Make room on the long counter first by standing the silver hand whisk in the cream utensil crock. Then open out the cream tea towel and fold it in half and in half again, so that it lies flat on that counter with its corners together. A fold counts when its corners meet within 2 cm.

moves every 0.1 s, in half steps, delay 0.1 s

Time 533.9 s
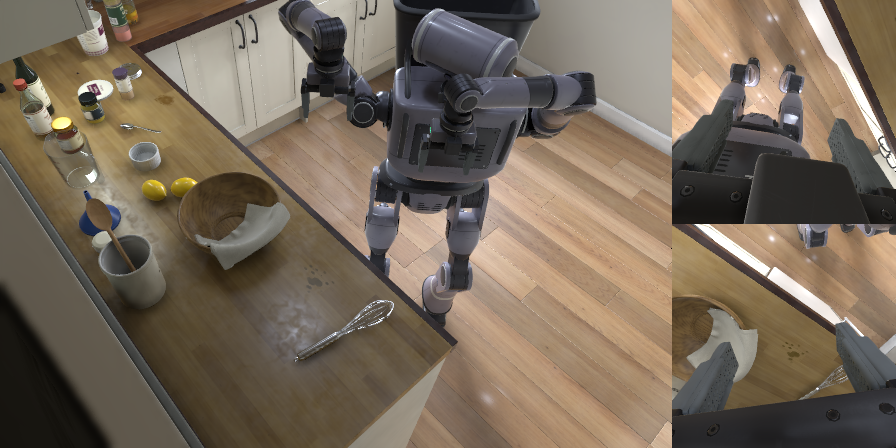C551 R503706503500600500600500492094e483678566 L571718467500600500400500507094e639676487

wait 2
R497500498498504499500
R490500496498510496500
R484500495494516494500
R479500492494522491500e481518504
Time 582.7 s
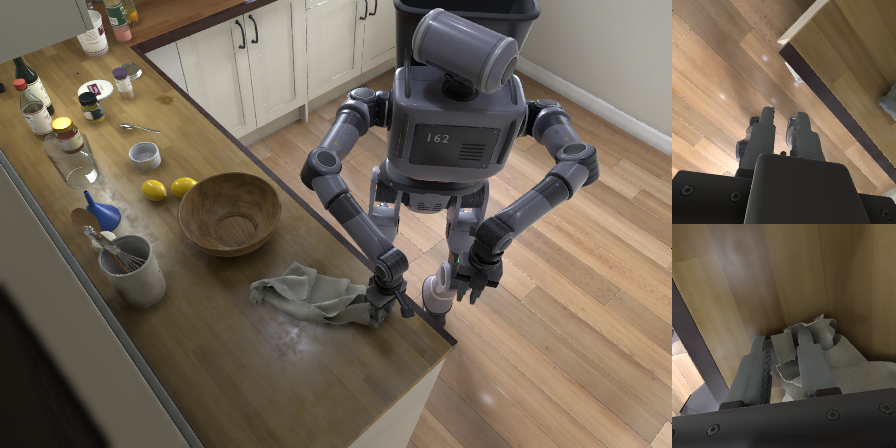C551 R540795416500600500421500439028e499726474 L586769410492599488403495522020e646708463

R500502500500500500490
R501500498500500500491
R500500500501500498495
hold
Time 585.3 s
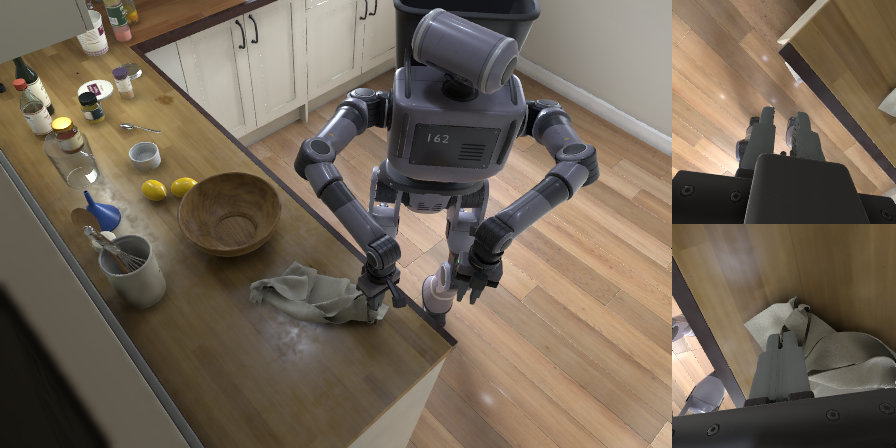C551 R534784416500600500419500442003e495720477 L586769410492599488403495522020e646708463

R492494502498504499500 L477504509497514501500e489496502
R487492501497508501500 L468506513496522502500
R485490502497512501500 L456508517493528503500
R485488502497512501500 L447510521492534502500
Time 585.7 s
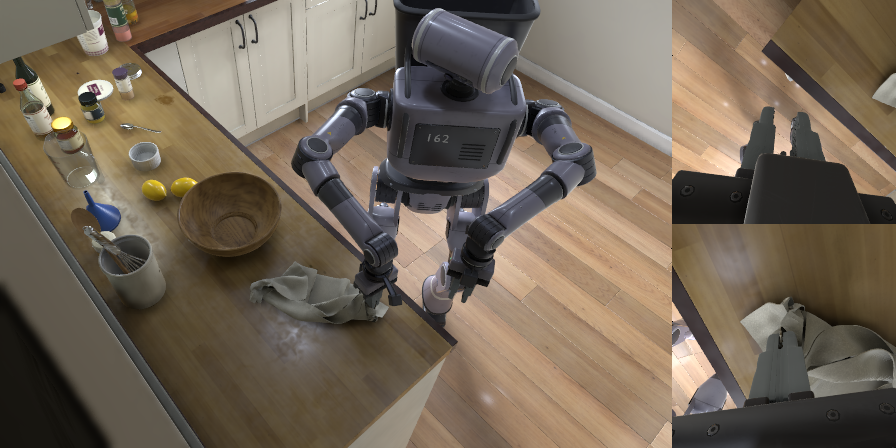C551 R532783417500600499416499446003e493719478 L581770413490599486406495534020e644708463

R482486503497514498500 L443510523492536502500
R479488503497514498500 L442512520492536505500
R478488505498516499500 L439516518491534506500
R476488504497518501500 L433518512487532509500
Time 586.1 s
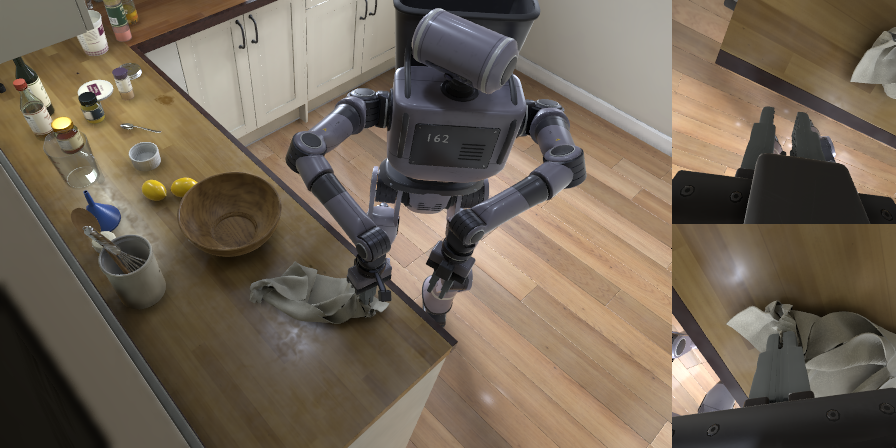C551 R528780418500600496410499456003e489717481 L567773417482597484420496560020e638711463

R472488503497518501500 L427522506484532511500
R469488504498520499500 L423528501483530515503
R468490506498522499500 L421530497482528517500
R468490506498522499500 L421530497481526519500e467530503
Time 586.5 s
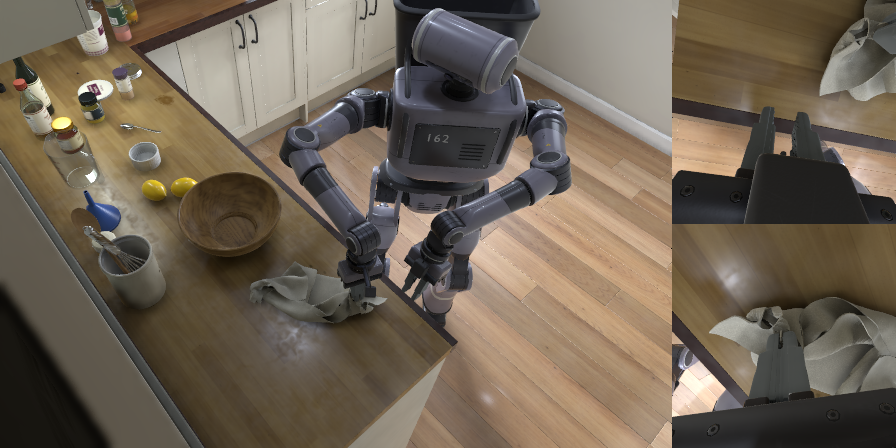C551 R522778418500600495405498467003e486716483 L553778418471593479434496575020e633715463

R472490503498518499500 L430526498482522517500
R476492504500514500500 L443522497485518512500
R486496503500510500500 L460514496490512508500
R492498502500508500500 L475508498494508506500
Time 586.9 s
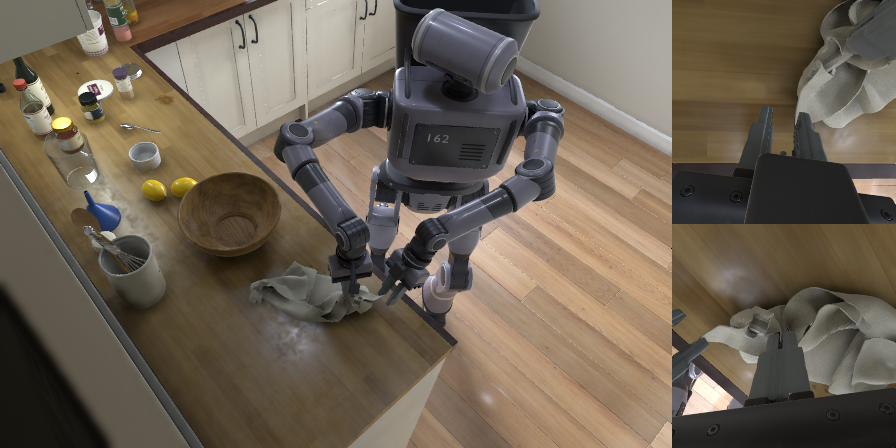C551 R517776419500600494402498479003e482715486 L539783418458587474447500585023e626722464

R494498501
L497502501
L500500500
hold
L500500500499500502503
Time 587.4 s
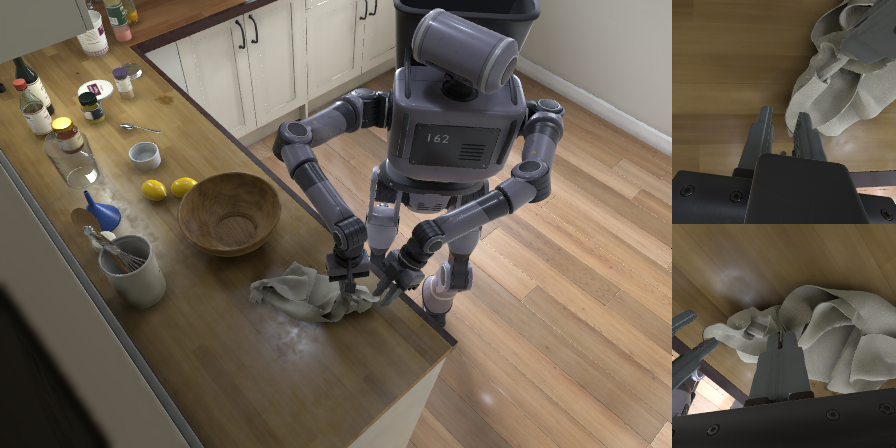C551 R516776419500600494402498482003e482715487 L537784418456586473449500586023e624724465

L499500502498498506500
L495502504499494513507
L491506506498492518500
L490510505497492519500
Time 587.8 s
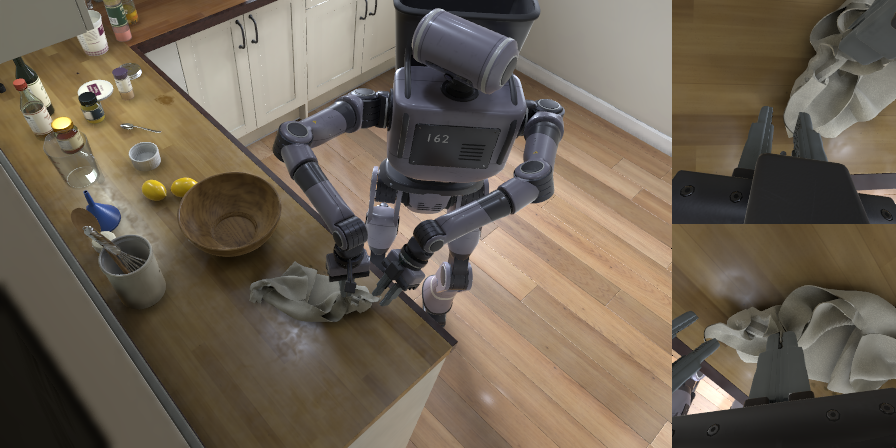C551 R516776419500600494402498482003e482715487 L536784419451582471446497584025e628723464

L489514502499494513500
L489516498503496507500
L490516496503496502500
L494510498
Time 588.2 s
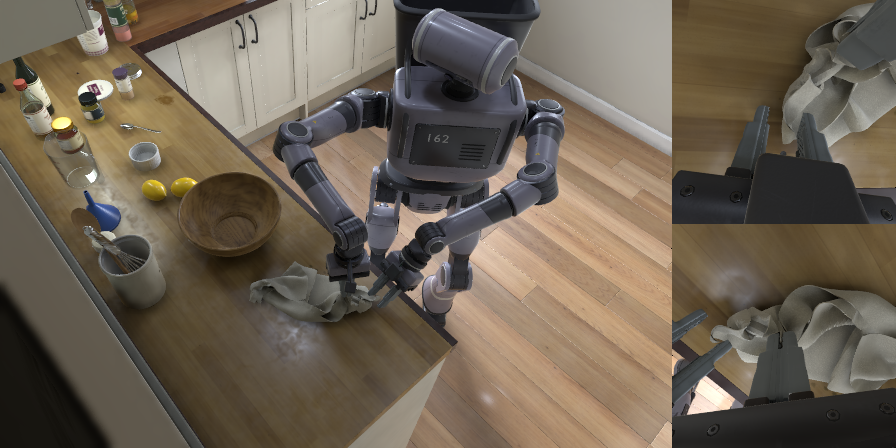C551 R516776419500600494402498482003e482715487 L534787419445578469443493582030e627725463

hold
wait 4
L500500500500500500470
hold
hold
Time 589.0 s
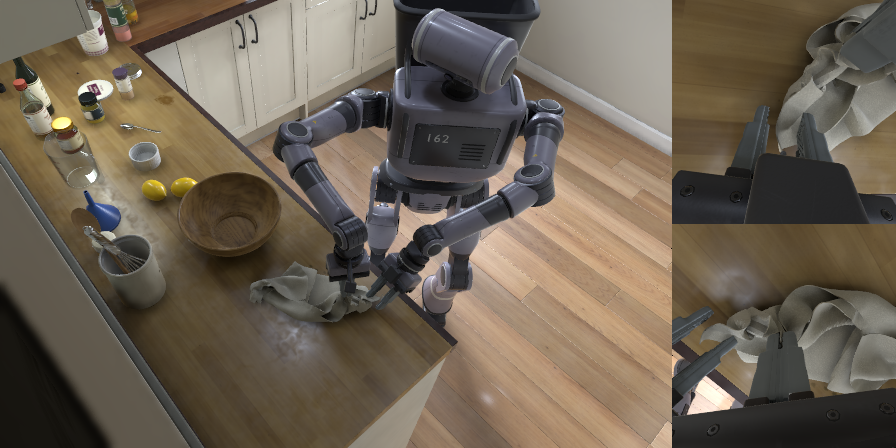C551 R516776419500600494402498482003e482715487 L533788419446578469443493582030e627726463

hold
hold
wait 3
R497496498497502501500 L499494502
R490492496 L500488504
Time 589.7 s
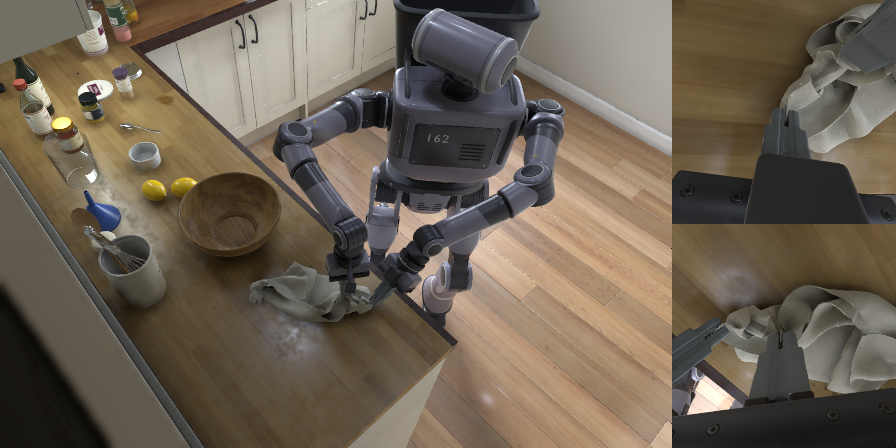C551 R516776419500600494402498482003e482715487 L533788419446578469443493582002e627726463

R481482493497504501500 L502476508502502501500
R473474487496506500500 L504466512501502503500
R463464484494510501500 L505452518501502503500
R456458484493512500500 L505444522501502503500
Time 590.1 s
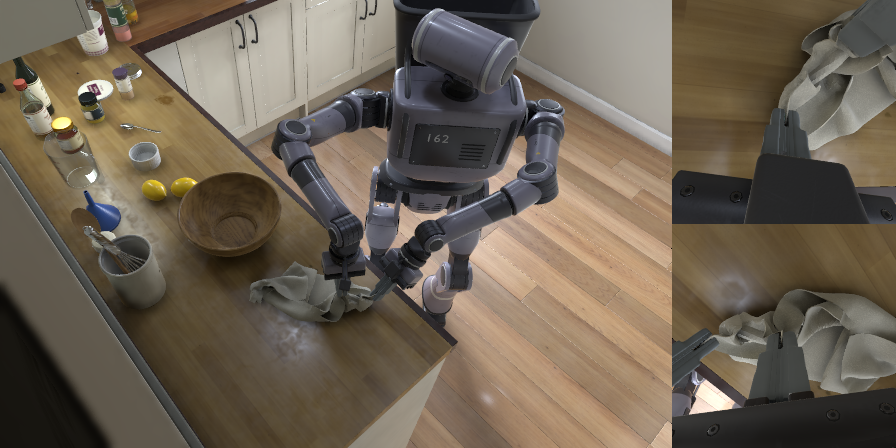C551 R511771417499600491401498485003e480714488 L534783421444577470444492582002e630720463

R452452482492512502500 L504438524501504506500
R448448481491512504500 L502434527500504507500
R446442480489514502500 L495428530501504510500e522456507
R444436484486514503500 L489424533501504513500
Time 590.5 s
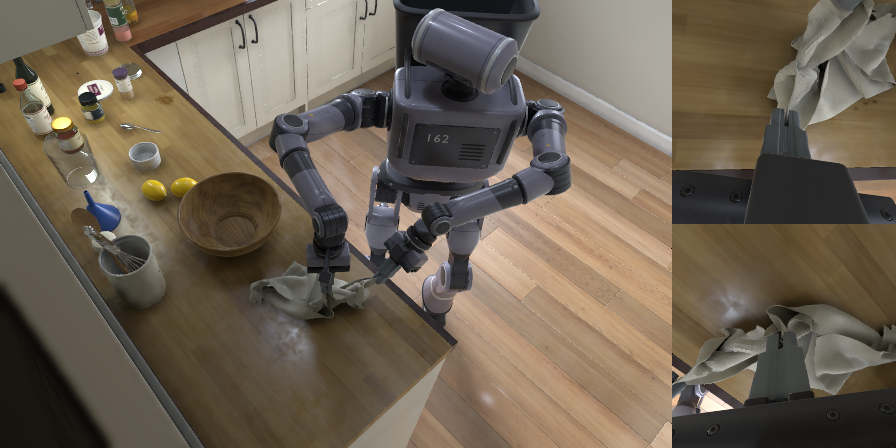C551 R502763414497599486400496493003e479712490 L534771425441576471446490583002e634714463

R440432486486516503500 L485420535502506515500
R440428486485516505500 L483418534502506515500
R440426486483516504500 L482416536503506518500
R438424486483516504500 L481416538503506518500
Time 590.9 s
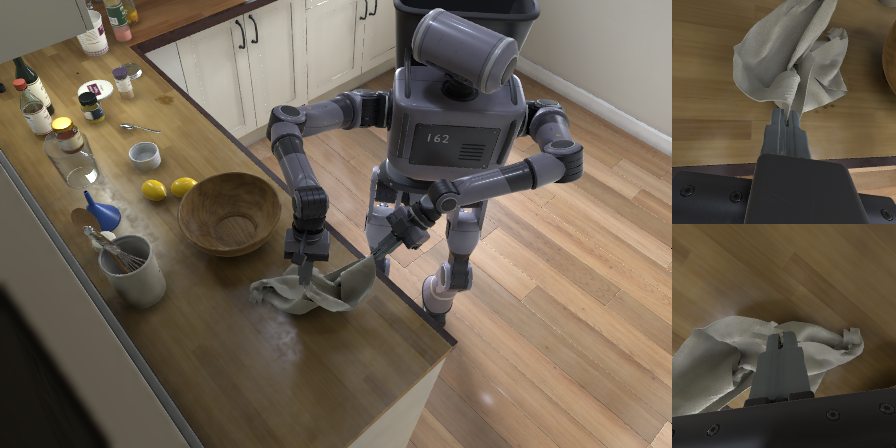C551 R490748411493597476400494505003e478707494 L532754433433569474450483585002e638706465

R438426486485516505500e507472511 L481418538501506517500
R444428488485514505500 L483420534501504517500
R452438491486512503500 L486430529501504517500
R460450492489510502500 L488444523501504513500e506482509
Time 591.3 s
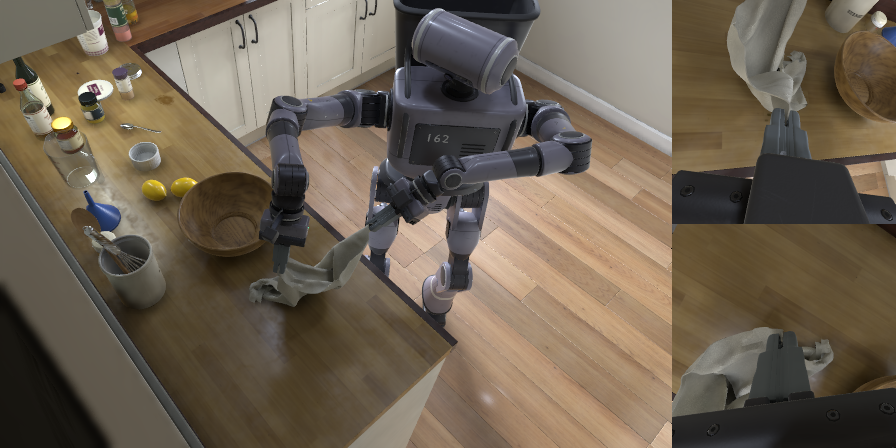C551 R477733408487593467402493517003e479702496 L528736440424560477456476586002e641701467

R472468492493508503500 L490464515502504508500
R482480495496506502500 L494478510501502506500
L497490505
R498496499
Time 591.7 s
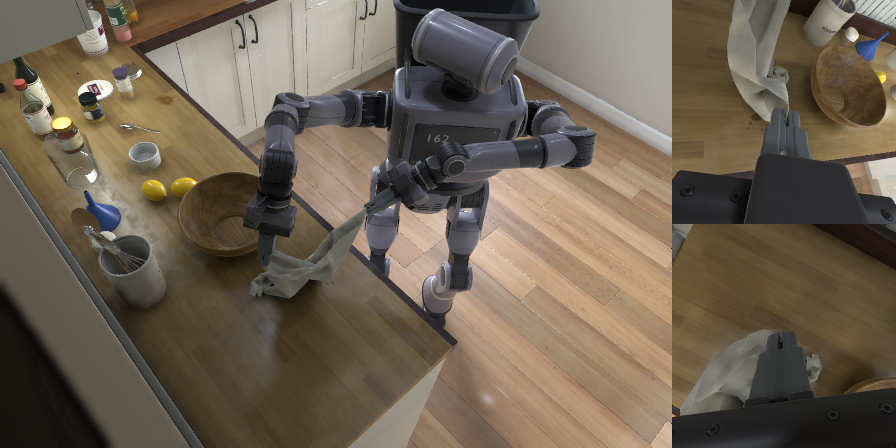C551 R470725407484591462403493523003e480700495 L526727444419555479459472587002e641698468

L500500500
hold
hold
hold
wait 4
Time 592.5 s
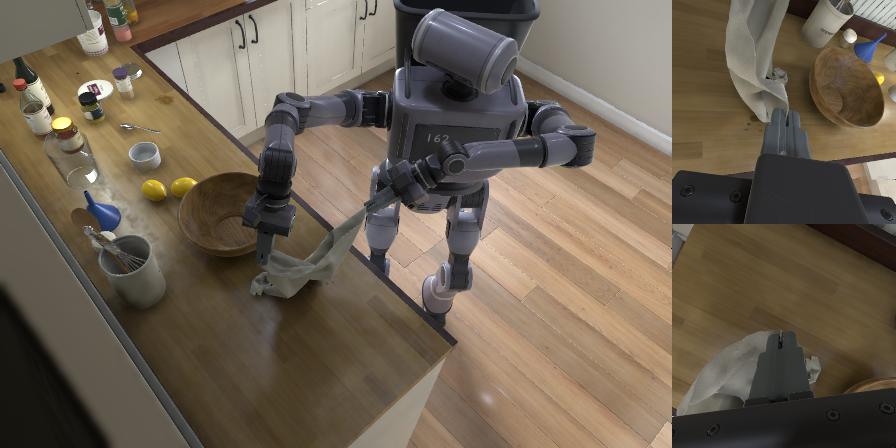C551 R470724407484591462403492523003e480700495 L526727444419555479459472587002e641698468

R494494501497502501500 L498492503501502503500
R489484502494502501500 L495482508500502507500
R480468506491504504500 L488466516500504512500
R471452508486506508500 L482450524501506517500
R459436509482508510500 L477434533501508524500
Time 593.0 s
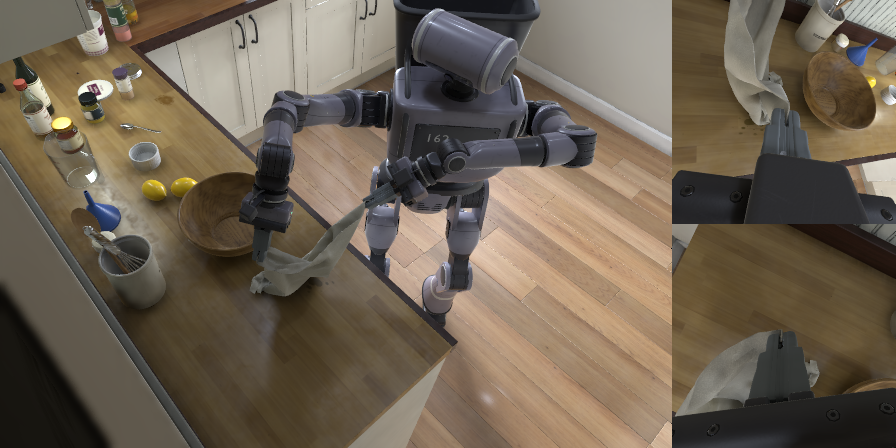C551 R468721407482589459403492525003e479699497 L524723446416551481462471588002e642698468

R451424509477510509500 L472422537502508530500
R448418512475512510500 L470414540502508530500
R446418513475512513500 L470412540502510530500
R449418513477512514500 L471416538500510526500
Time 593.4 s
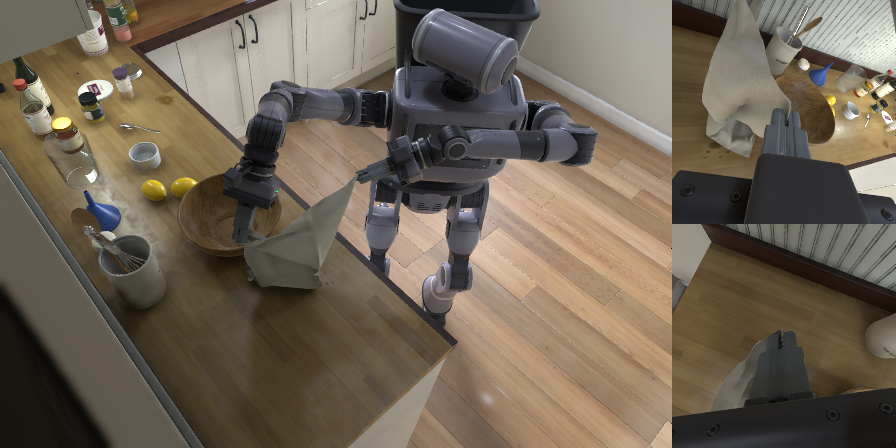C551 R457704410472579446407490534003e477695504 L518705455406532487475462589002e640697469

R453422515478510512500 L473422535502510520500
R456426517481510512500 L474424533500508514500
R457428520484510511500 L474430531501508510500e470490514
R459430519484508511500 L476432530500508507500e466488516
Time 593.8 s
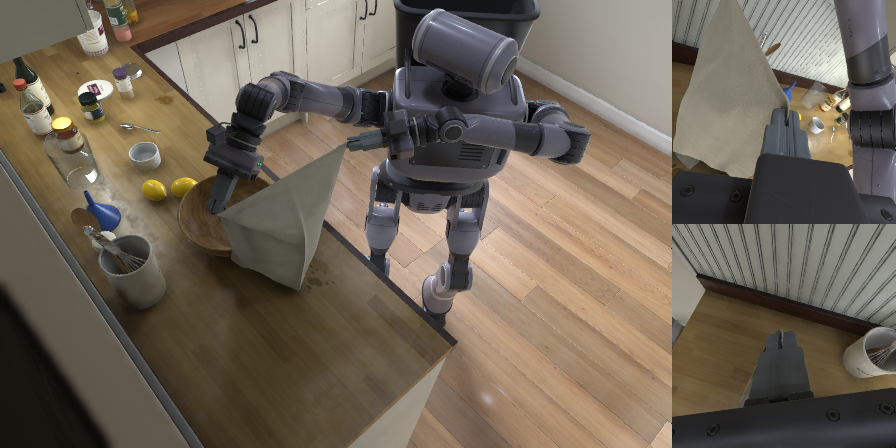C551 R447688414461568437410488543003e477691507 L512689462402519493486459590002e635696471

R459434519484508511500 L479434529500508507500
R463444517487508509500 L481442526500506507500
R469454511490508508500 L486452522500506504500
R477470507491506506500 L492466516
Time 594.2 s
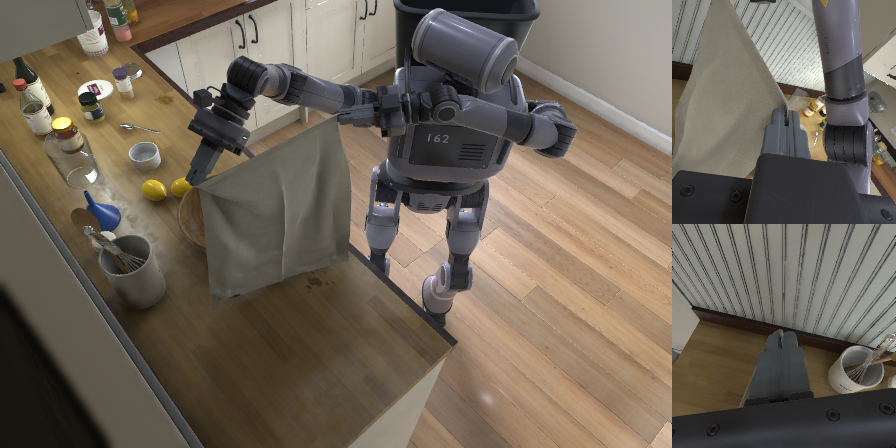C551 R440674418454559433413487548003e479688508 L507676467401515498492458590002e627695474

R483484504 L497478512501504503500
R486496500498504503500
L503496507499502502500
R493504496
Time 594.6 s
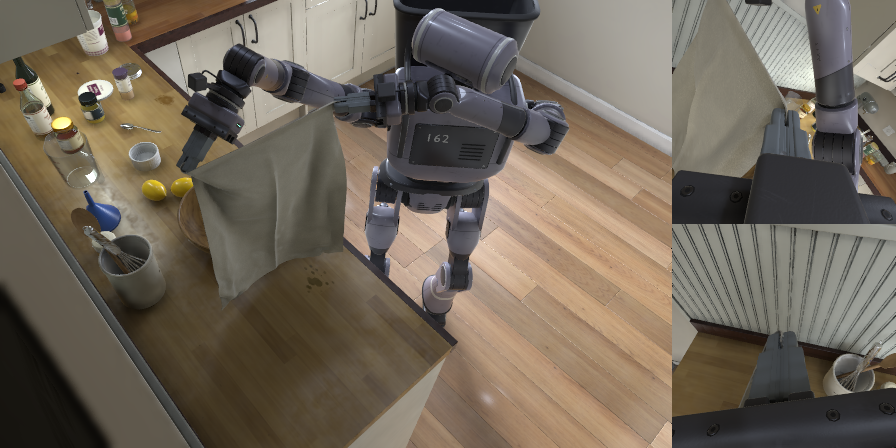C551 R438670419452555432414486550003e479687509 L506672468401514500493457590002e625695475

R493504496
hold
hold
hold
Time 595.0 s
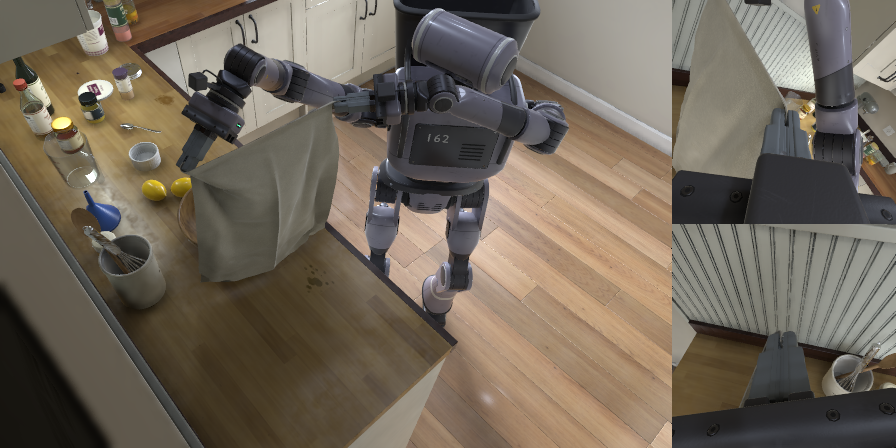C551 R438670419452555432414486550003e480687509 L506672468401514499493458590002e625695475

hold
hold
hold
hold
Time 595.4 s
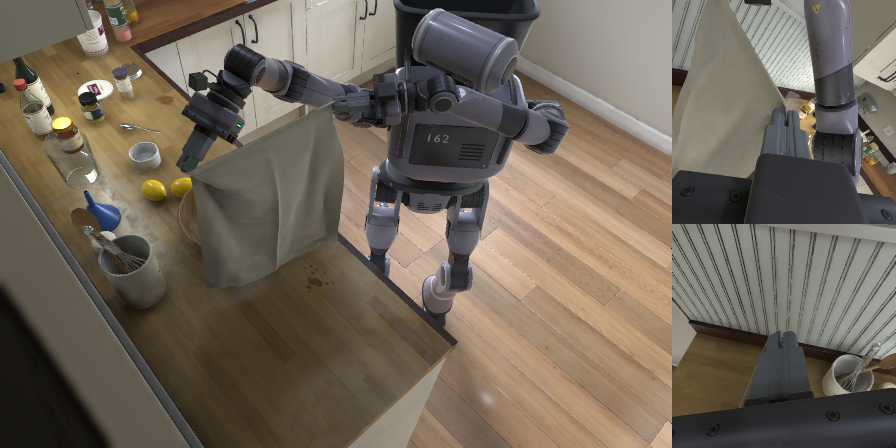C551 R438670419452555432414486550003e480687509 L506672468401514499493458590002e625695475

hold
hold
hold
hold
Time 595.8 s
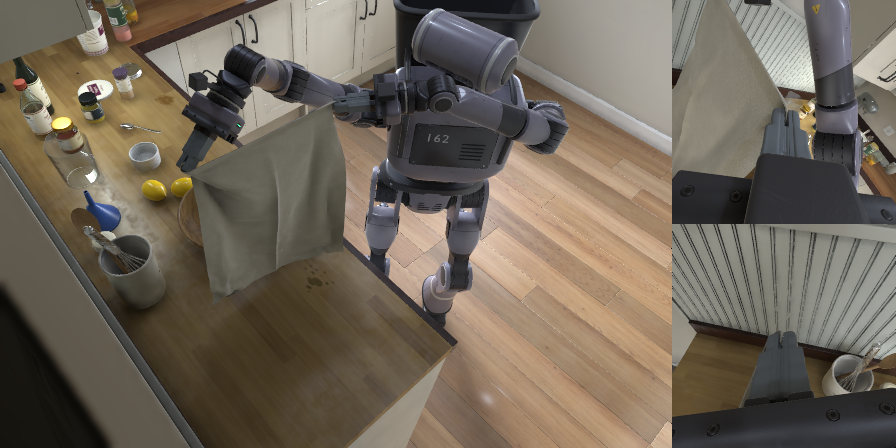C551 R438670419452555432414486550003e480687509 L506672468401514499493458590002e625695475

hold
hold
hold
hold
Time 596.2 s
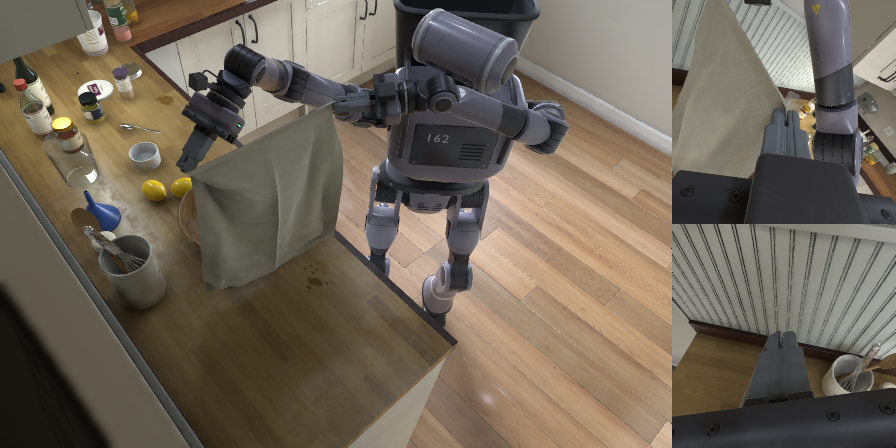C551 R438670419452555432414486550003e480687509 L506672468401514499493458590002e625695475

hold
hold
hold
hold
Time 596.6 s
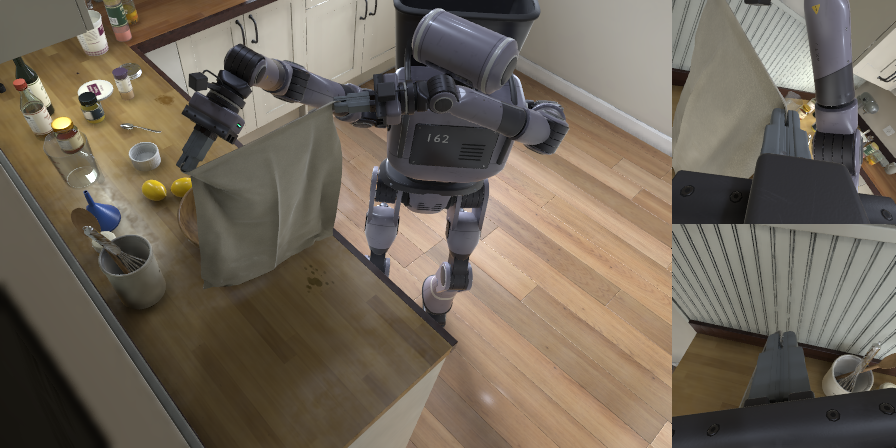C551 R438670419452555432414486550003e480687509 L506672468401514499493458590002e625695475

hold
hold
hold
hold
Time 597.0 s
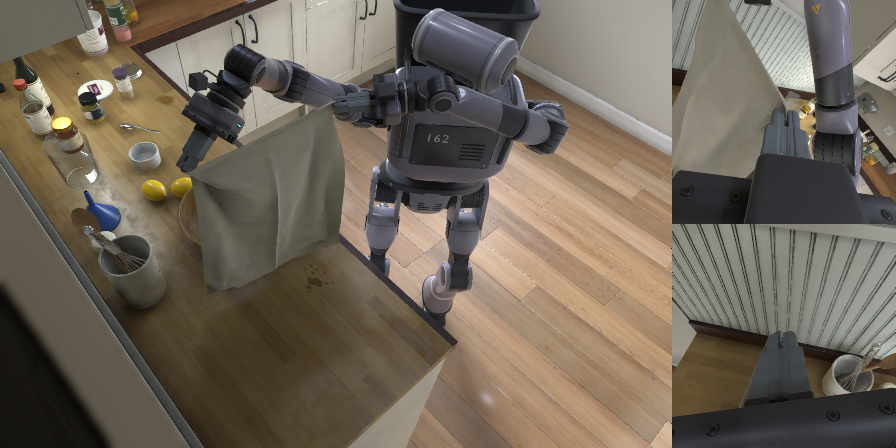C551 R438670419452555432414486550003e480687509 L506672468401514499493458590002e625695475

hold
hold
hold
hold
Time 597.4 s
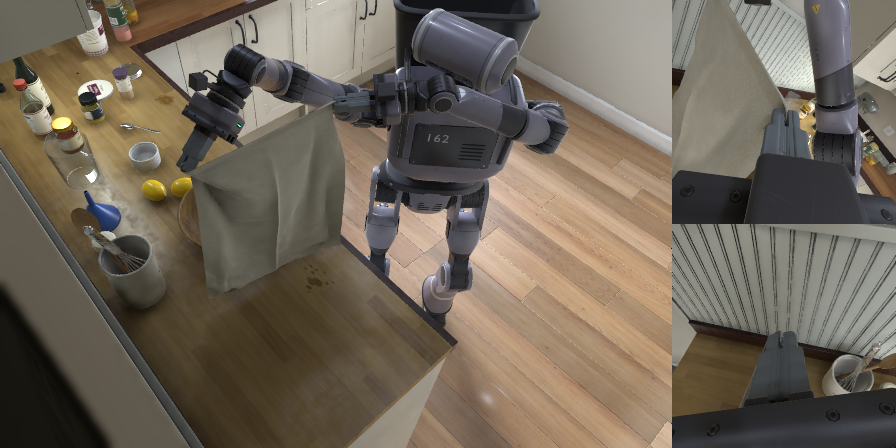C551 R438670419452555432414486550003e480687509 L506672468401514499493458590002e625695475

hold
hold
hold
hold
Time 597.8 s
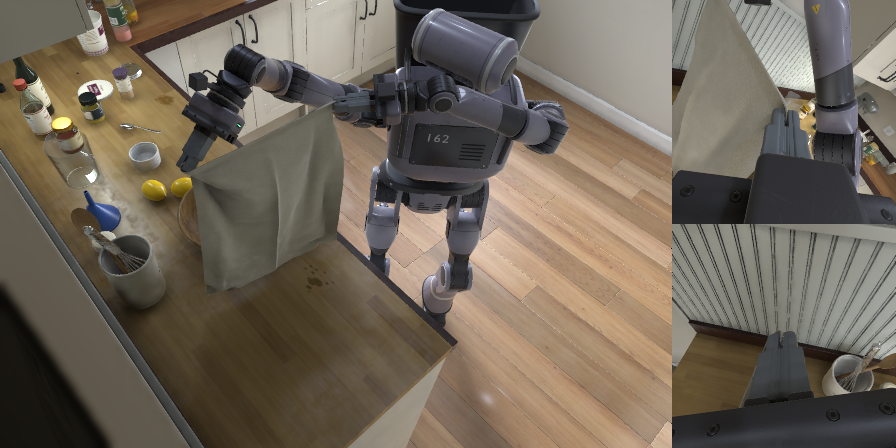C551 R438670419452555432414486550003e480687509 L506672468401514499493458590002e625695475

hold
hold
hold
hold
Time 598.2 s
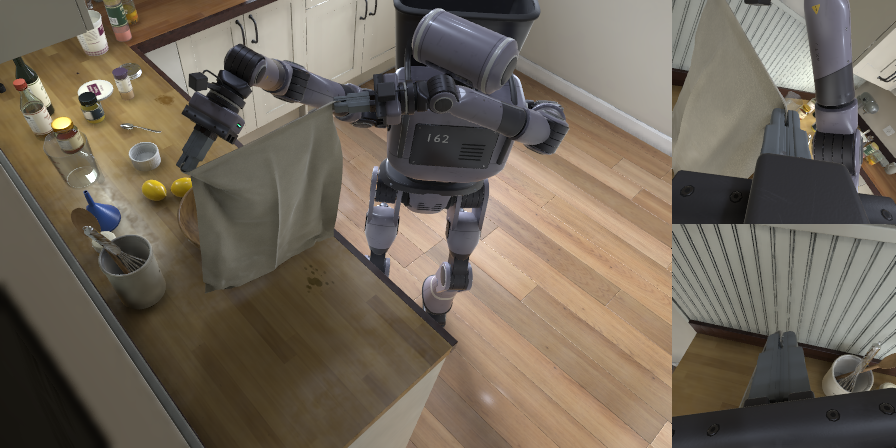C551 R438670419452555432414486550003e480687509 L506672468401514499493458590002e625695475

hold
hold
R493520500505502496500 L504508505
R495536504510502492500 L504520505
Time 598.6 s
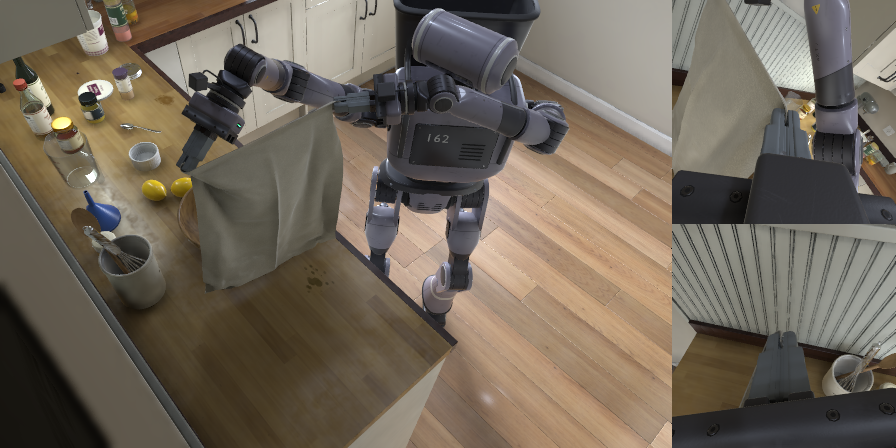C551 R438670419452555432414486550003e480687509 L506672468401514499493458590002e625695475

R500556504516502489500 L504536500
R508568503520502487500 L509546494500498500500
R516568489516502486500 L518548483500496500500
R525560476507500488500 L529542473498494499500
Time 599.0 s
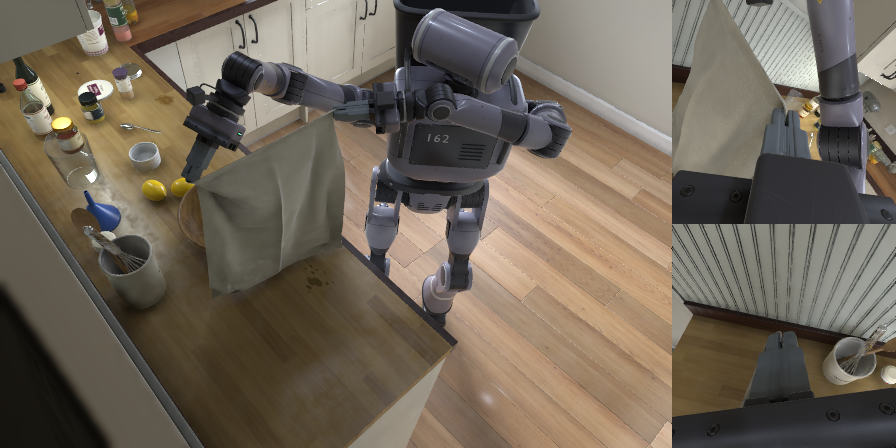C551 R440681420457567439413488548003e478690508 L506680467401514498493458590002e630697472

R535548460501498491500 L539534461500490493500
R542536449498496492500 L545528451500486488500
R550524439493496493500 L552520443503484481500
R553518434490496494500 L558516438503482476500
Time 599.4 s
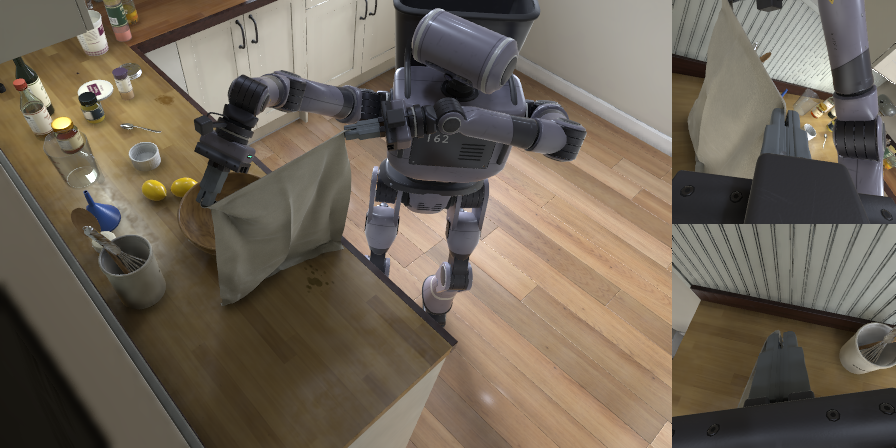C551 R446689413462570439412493547003e478692505 L513686460402518492485458590002e636696471

R556520434490496494500 L560516436504480474500
R555528435492494495500e521506471 L558526435504480474500
R549548441492492497500e503514483 L558546435504482474500
R548566447494492498500 L553568439503484476500
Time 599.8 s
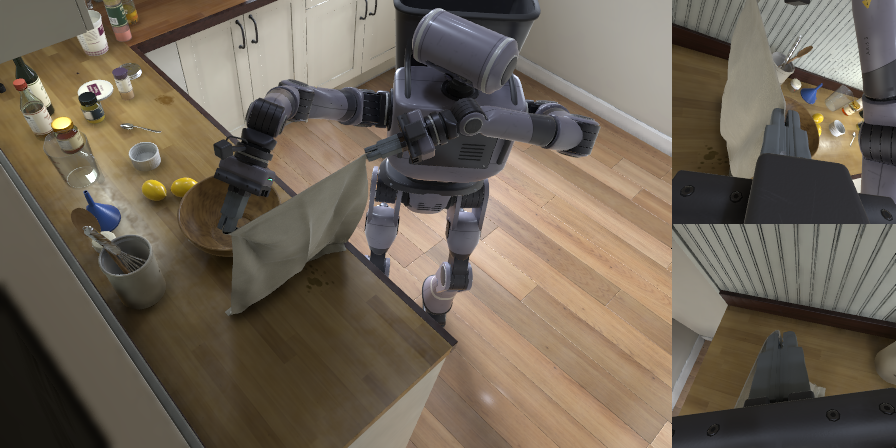C551 R458693400467567433410500544003e483693498 L524690447408535480466460585002e642693471

R543582454494492498500 L550584439503484476500e528504494
R542588456496490500500 L549590441504484479500e526506493
R541590457494490501500 L550592444504486479500e523512491
R543590458494490501500 L548594443504486479500
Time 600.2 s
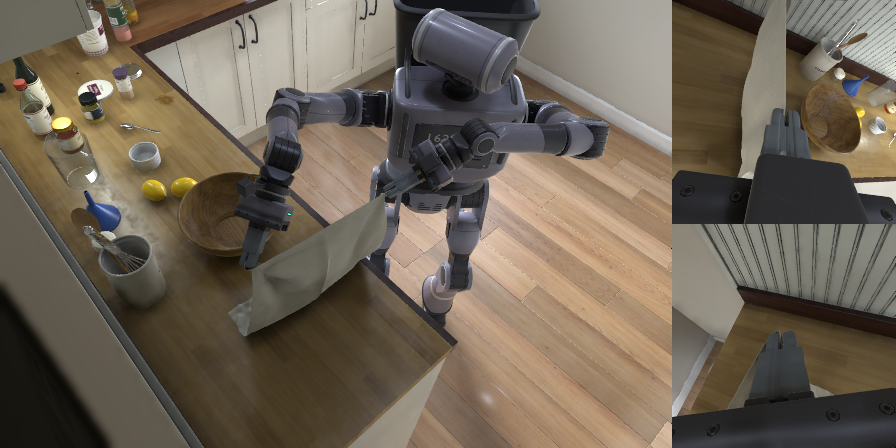C551 R467708390471564429408502539003e480699497 L535706434418550471450465579002e648694470

R543590458494490501500 L548594443504486479500
R542588460497490501500 L548594443504484479500
R543584458496490502500 L550592444504484479500
R543584458494492501500 L550592444504486479500
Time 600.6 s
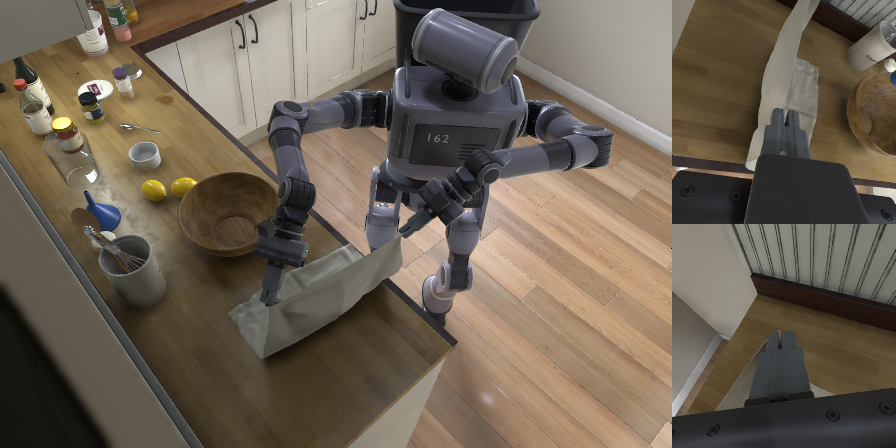C551 R477728380476561424405501532003e480708491 L546729420432564464436472572002e651700466

R542586460494492501500 L550592444504486479500
R542586460496490502500 L548592443504486479500
R542584460496490502500 L547592445504484479500
R542584460494490501500 L549592446504486479500e484524492
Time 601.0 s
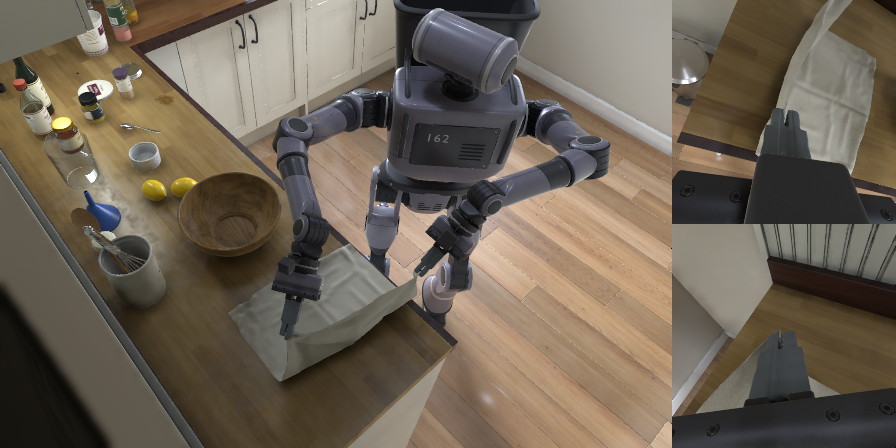C551 R485747371479558421403501526003e484716485 L557748408446574460426480564002e650706463

R542584460494490501500 L549590446504486479500e479528492
R540584459494490501500 L550588444503486481500
R542582460494490501500 L549590446503486481500
R541580462493492503500 L548588447503484481500
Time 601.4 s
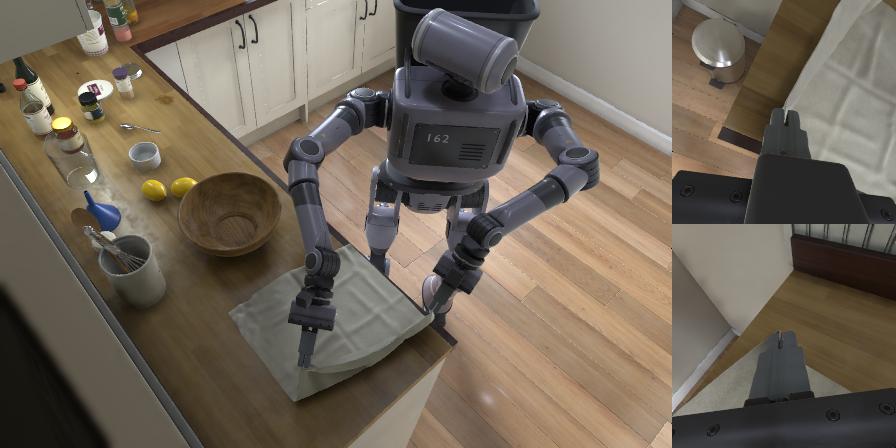C551 R493763363484555418402501520003e490724479 L566765398460582458418489556002e647712462

R540572466489492502500 L544580452501486484500
R538564470486492503500 L542568456500486488500
R534554476482492503500 L537556460499486494500
R533546481479494503500 L534550465498488499500
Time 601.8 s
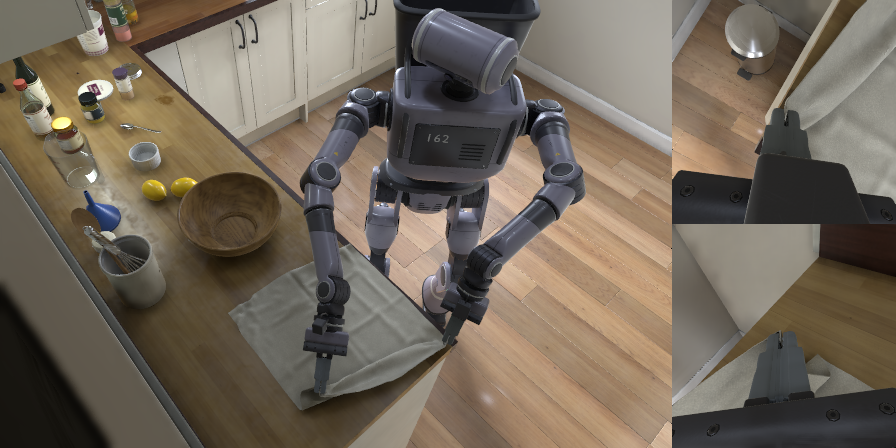C551 R502780355488547413401500514003e502738473 L577784387475586456411499546002e641724460

R530540486480494502500 L527540472498490499500
R526532488483496501500 L522532476498490499500
R517522492487496501500 L513522482
R508512495 L509514489498496499500
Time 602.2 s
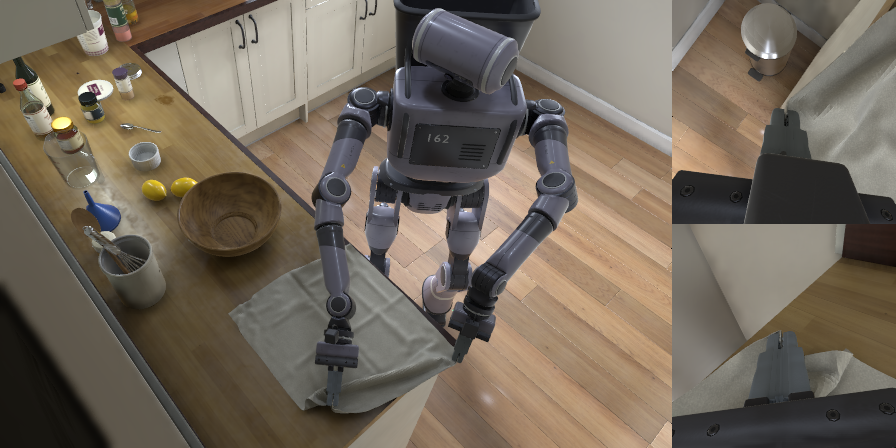C551 R507787352490536407401501511003e506747472 L582791381479586453409499541002e640729460

R504504498 L506506494
R500502500499500502500 L503502499
R500502500
R500500500
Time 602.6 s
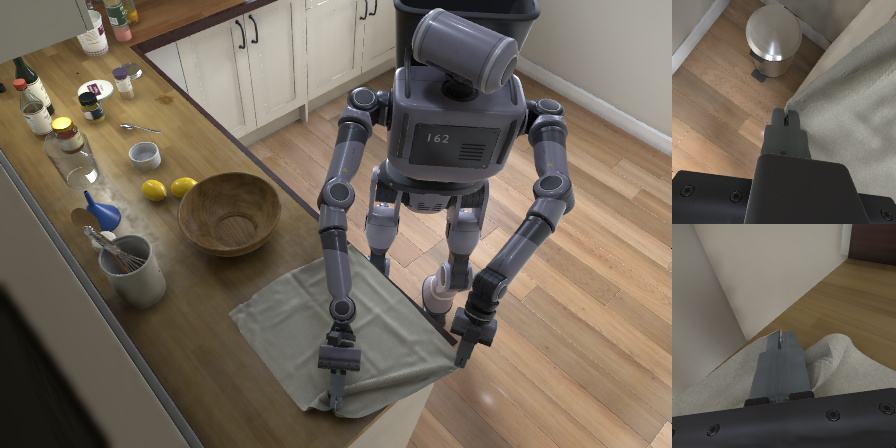C551 R508789352490533406401500511003e508750472 L583793380480586452408500539002e639730460

hold
hold
R500500500500500500522 L500500500500498500522
hold
L500500500500500500500
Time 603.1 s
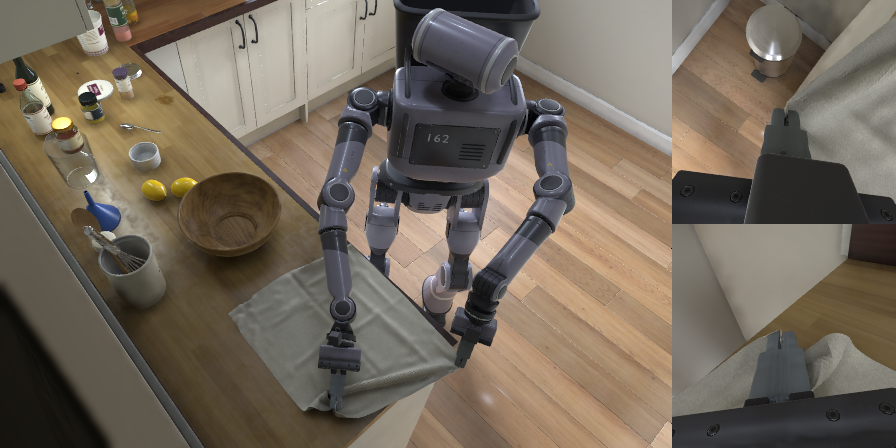C551 R508789352490533406401500511003e508750472 L583793380480586452408500539002e639730460

hold
hold
hold
hold
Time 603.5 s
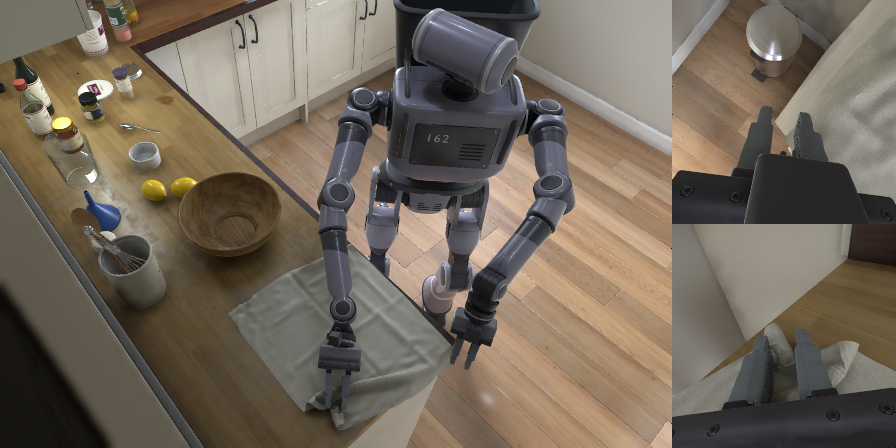C551 R508789352490533406401500511025e508750472 L583793380480586452408500539024e639730460

hold
R499494502503500499500e494484498 L500496500
R498490503506500499500e490470496 L500488500
R495480508513502499500e482452498 L501476503
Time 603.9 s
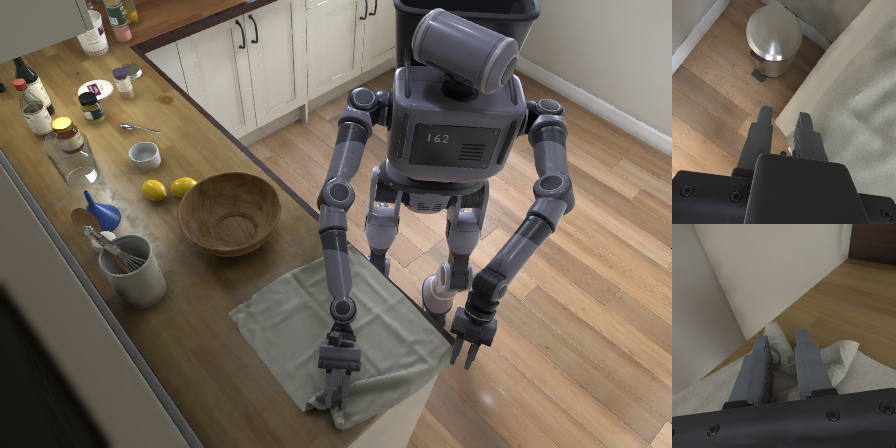C551 R508788352490534406401500510025e507747472 L583793380480586452408500539024e639730460

R493474515520502498500 L502468504
R491466518525502497500 L501460506
R492464521528504497500e483448501 L501456506
R487462525528504497500 L496456514500502500500
